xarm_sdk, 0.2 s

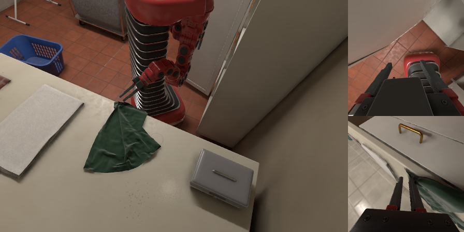R -385 -409 939, -86 -17 -48, 46 -66 -59, 16. L 407 169 697, 0 0 -100, 0 -100 0, 80. Camera -451 -1032 1750, 29 45 -84, 92 -38 12
right.set_servo_cartesian([-385.2, -408.6, 939.2, -129.1, 40.7, 73.5])
right.set_gripper_position(168)
left.set_servo_cartesian([406.8, 169.1, 696.9, -179.9, 0.1, 0.0])
left.set_gripper_position(850)

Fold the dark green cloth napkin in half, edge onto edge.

right.set_servo_cartesian([-381.0, -406.0, 948.6, -124.1, 29.3, 81.9])
left.set_servo_cartesian([406.7, 168.8, 697.0, -179.9, 0.1, 0.0])
